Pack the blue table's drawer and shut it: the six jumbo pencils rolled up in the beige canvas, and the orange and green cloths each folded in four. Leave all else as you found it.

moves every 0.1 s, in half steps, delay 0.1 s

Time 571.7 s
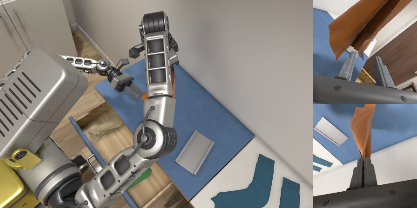C558 R527638374530594516454500589002e513613299 L506694380581510442455447428036e390685411

L523502484
L518502487
L512502492
L506502497
hold
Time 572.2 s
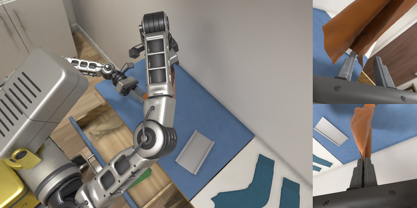C558 R527638374530594516454500589002e513613299 L512695377581510442455447428036e395686410

hold
hold
hold
L500500500500500500491
hold
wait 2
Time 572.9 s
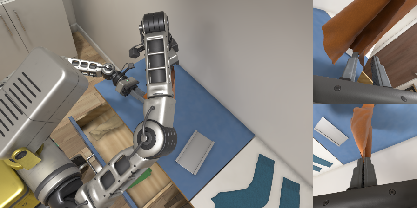C558 R527638374530594516454500589002e513613299 L512695377581510442455447428027e395686410

L500500500500500500491
hold
L500500500500500500492
hold
L500500500500500500495
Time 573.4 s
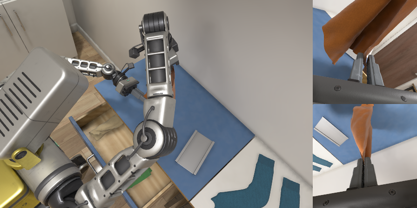C558 R527638374530594516454500589002e513613299 L512695377581510442455447428009e395686410

L500500500500500500495
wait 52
L500498500503500500500
R500502497500502503500 L497498500504500502500
R502504493503506506500 L494498503507502502500
R503504492504508507500 L493496507510504502500
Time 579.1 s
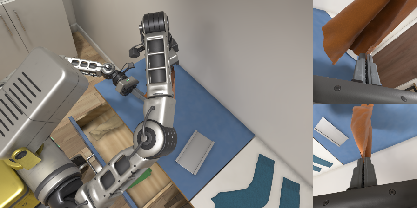C558 R527639374529594516455499590002e514614298 L511695377581512442455448427002e395684410

R503506489505510509500 L491492508513504505500
R503510486508514512500 L487492509517506506500
R502512482508518515500 L485490511521508505500e497454511
R502512479509518516500 L484490512524508505500
R504512478509520516500 L483488511524508505500
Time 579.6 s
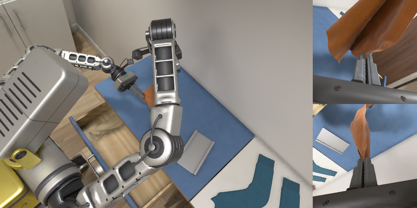C558 R528641370521596518468489594002e519615292 L508693379576525440453458422002e394674413

R504514478509520519500 L483486511522508507500
R502516479509520519500 L485486511524508508500
R504516480509520519500 L487486509524510508500
R501514480508520520500 L485488508522510509500
R501514480506520519500 L488488508519510509500
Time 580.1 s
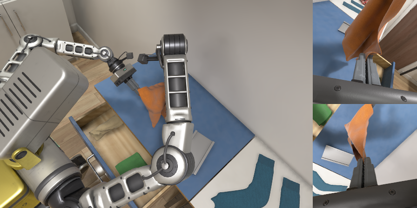C558 R528645365510597524488478597002e525618285 L504689382570541442449472419002e393664414

R499516482506518519500 L488486505519510509500
R499516482506518522500 L487486504519510509500
R501516480506518522500 L487484504519510509500
R501518480506518522500e516514464 L487484504518510511500
R498520480506518522500 L486484502518510511500
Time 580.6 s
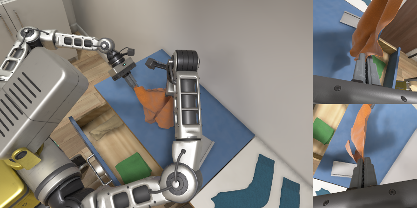C558 R529650359495595530512471595002e531624274 L500685384559559445443483420002e396653413

R498518480505518523500 L486482502518508511500
R498520480505518523500 L486482502518508511500
R498520480505518523500 L486482499517510509500
R497520479503516521500 L486484499518510511500
R497520481503516521500 L486484499518510511500
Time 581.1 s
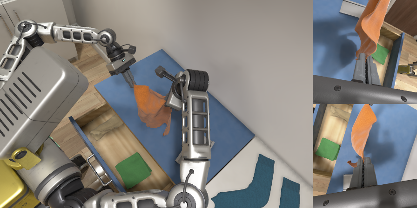C558 R528655353480591536535472589002e535630265 L496680384548573452437491423002e398645411

R497520481503518521500 L486484499516510512500
R495518480503518521500 L484486501516510512500
R495520480503518521500 L484488501518510514500
R494520481502518523500 L484488501519508512500
R492522480502518523500 L484488501519508512500e512464484
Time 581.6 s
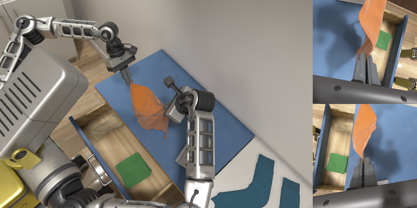C558 R527661348469584544555478581002e537637255 L492676384534586462431495428002e402637409

R493522477502518523500 L483488499519508515500
R491524476499516523500 L483488499519508515500
R490524477498516521500 L483490499519508515500
R490524480498516518500 L483490499518508514500
R491520481498512515500 L486492499515506511500
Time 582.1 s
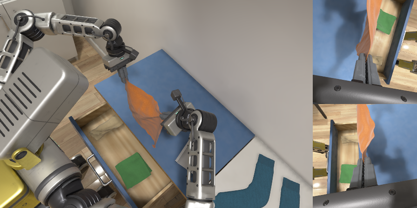C558 R524667342460577549570492571002e537644245 L487673384520595476426499433002e405629404

R495514486498510513500 L489494499512504508500
R496512490498508510500 L492498500510504508500
R496508493500506508500 L494498500507502505500
R499504496 L497498500504502502500
L497500500501502501500
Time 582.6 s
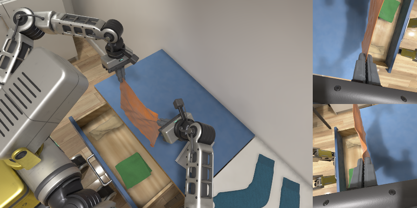C558 R523671338456573552576500565002e536647240 L485672384513598485424500435002e406626402

L500500500
R500500500
hold
hold
hold
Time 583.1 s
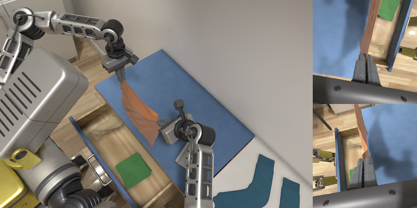C558 R523671338456573552576500565002e536647240 L484672384512598485423500436002e407626402

hold
hold
hold
hold
hold
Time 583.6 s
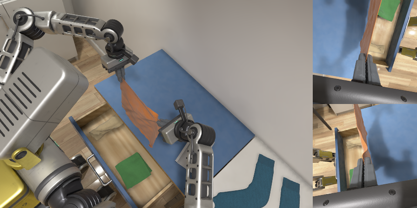C558 R523671338456573552576500565002e536647240 L485672384512598485423500436002e407626402

hold
hold
hold
hold
hold
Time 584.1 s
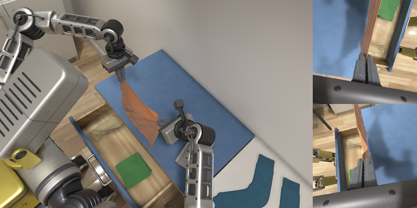C558 R523671338456573552576500565002e536647240 L485672384512598485423500436002e407626402

hold
hold
R499502501 L499502501
R496506504 L496506504
R494512508 L494512508
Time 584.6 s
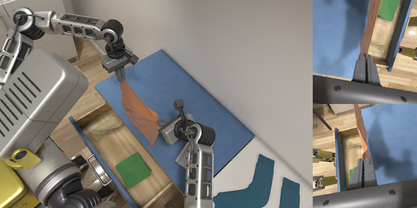C558 R523671339456573552576500565002e536647241 L484672384512598485423500436002e407626402

R492516510 L492516512
R494520511 L492520512
R498524513 L495524513
R504524516e502496509 L504524516
R509522516500502500500 L511522517
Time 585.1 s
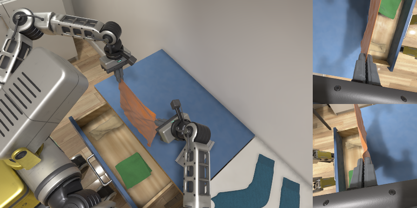C558 R521676341456573552576500565002e537648242 L483677387512598485423500436002e405629404

R515518516 L515520516
R519518515 L518518516
R522514518 L522514518
R522512518499500501500 L522512518
R522512518 L522512518499500501500
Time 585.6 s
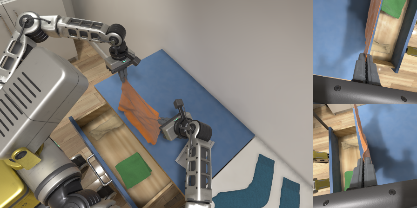C558 R526681346456573552576500564002e539648248 L488682392512598485423500436002e409632404

R522512518 L522512518
R522512518 L520512516
R520514516499500501500 L519512518
R519514518 L519514518500498503500
R520516516 L520516516
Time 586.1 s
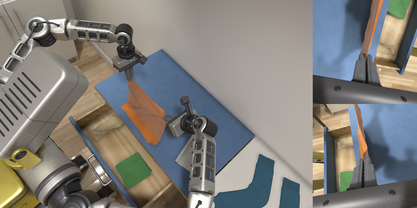C558 R532685351455573551576502565002e540649254 L493686397511598484423498436002e416636403

R519516515 L519518515500500500500
R519516515499502501500 L519518515
R518518516 L519518518500500500500
R518518516 L519518518
R516516515 L518516514
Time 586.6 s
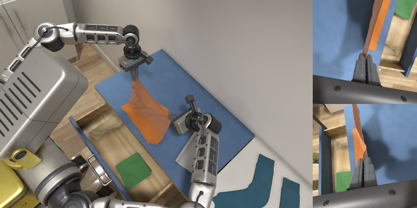C558 R537690356455573551577503564002e541650260 L499691402510598484424497435002e422640401

R515514511 L512514510500500500500
R510510508 L508510509
R505506506 L505506506
hold
hold
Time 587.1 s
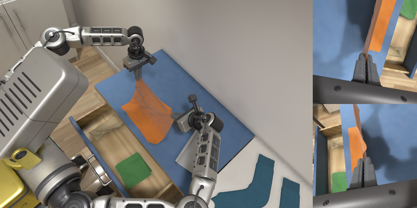C558 R540692358455573551577503564002e541651262 L501693404510598484424497435002e425642400

hold
R501500499500500503500 L500500500
hold
hold
L500500500499500501500
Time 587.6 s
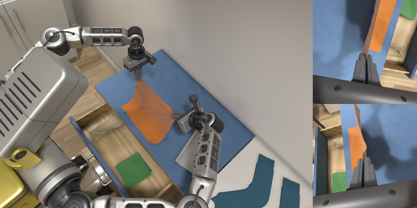C558 R540692358454573551577504564002e541652262 L501694404510598484424497435002e425642400

hold
hold
hold
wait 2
R501502501 L503502503
R504504504 L504504504
